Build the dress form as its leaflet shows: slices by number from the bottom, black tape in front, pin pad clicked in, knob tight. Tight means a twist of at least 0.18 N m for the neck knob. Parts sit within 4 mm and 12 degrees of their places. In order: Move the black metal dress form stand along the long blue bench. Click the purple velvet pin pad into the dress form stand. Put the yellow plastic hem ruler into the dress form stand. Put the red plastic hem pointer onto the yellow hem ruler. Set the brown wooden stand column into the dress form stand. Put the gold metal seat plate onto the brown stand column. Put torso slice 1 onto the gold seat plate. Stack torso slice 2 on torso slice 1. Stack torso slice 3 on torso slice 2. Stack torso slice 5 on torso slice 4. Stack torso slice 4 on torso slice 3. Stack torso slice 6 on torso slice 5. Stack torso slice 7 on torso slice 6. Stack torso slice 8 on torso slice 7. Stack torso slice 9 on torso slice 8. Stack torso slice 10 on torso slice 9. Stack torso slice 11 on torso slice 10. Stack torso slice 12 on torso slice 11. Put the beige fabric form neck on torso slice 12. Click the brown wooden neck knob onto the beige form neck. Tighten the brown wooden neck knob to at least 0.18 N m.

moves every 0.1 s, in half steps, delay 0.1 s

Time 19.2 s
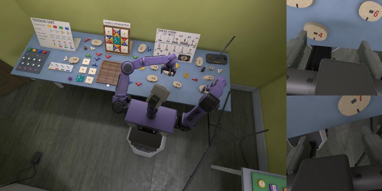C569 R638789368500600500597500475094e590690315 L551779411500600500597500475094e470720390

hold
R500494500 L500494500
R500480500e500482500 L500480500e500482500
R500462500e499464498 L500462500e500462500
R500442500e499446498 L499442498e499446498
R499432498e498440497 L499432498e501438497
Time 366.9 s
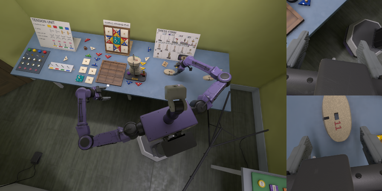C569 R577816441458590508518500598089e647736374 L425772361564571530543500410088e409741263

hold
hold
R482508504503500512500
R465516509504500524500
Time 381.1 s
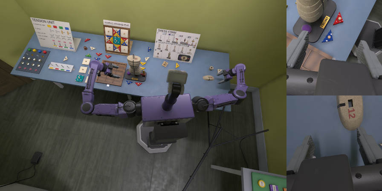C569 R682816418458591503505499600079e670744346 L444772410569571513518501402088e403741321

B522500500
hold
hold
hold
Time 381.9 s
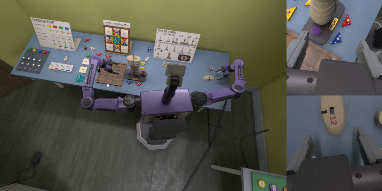C569 R681816428458591502505500600079e669744354 L443772420569571513518501402088e402741330

hold
hold
hold
R496502503500500502500
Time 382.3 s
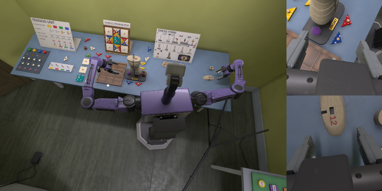C569 R681816428458591502505500600079e669744355 L443772420569571513518500402088e402741330

R482508501500500512500
R464516500502500524500
R444526504502502538500
R432532508504502546500
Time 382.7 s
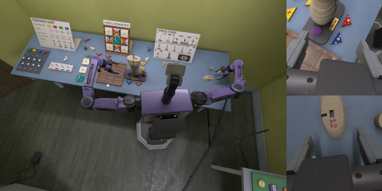C569 R679817428454589502505500600079e669744356 L443772420569571513518500402088e402741330

R432536508504502546500
R442540506503502540500
R460546505503502528500
R478552502
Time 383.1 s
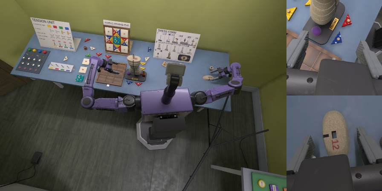C569 R669822429435576503505500600079e667743363 L443772420569571513518500402088e402741330

R490542502
hold
hold
hold
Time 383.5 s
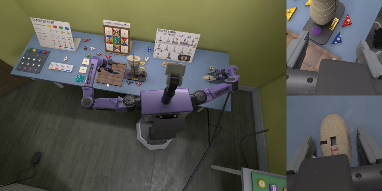C569 R666829429429571504506500600079e664745369 L443772420569571513518500402088e402741330

hold
R500500500500500500460
R500500500500500500460
R500500500500500500460
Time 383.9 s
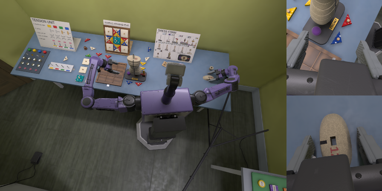C569 R666829429430571504506500600074e664745369 L443772420569571513518500402088e402741330

R500500500500500500490
R500496500500500500490
R500476500500500500490
R500452500
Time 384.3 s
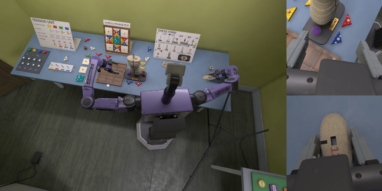C569 R666829429430571504506500600058e664745369 L443772420569571513518500402088e402741330

R500436500
R500434498
R500452498
hold
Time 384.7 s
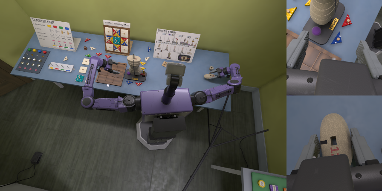C569 R666821429430571505506500600058e666743364 L443772420569571513518500402088e402741330

hold
hold
hold
hold
R468484501
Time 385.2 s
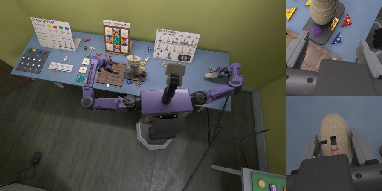C569 R666818429429571504506500600058e667743362 L443772420569571513518500402088e402741330

R436468503
R399448503500502500500
R379436503
R367430505
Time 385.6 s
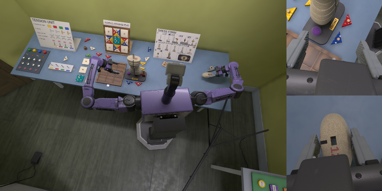C569 R657814430430571504507501600058e669744355 L443772420569571513518500402088e402741330

R363426507500502502500
R361426506500502502500
R361426504500502502500
R358428502500502502500
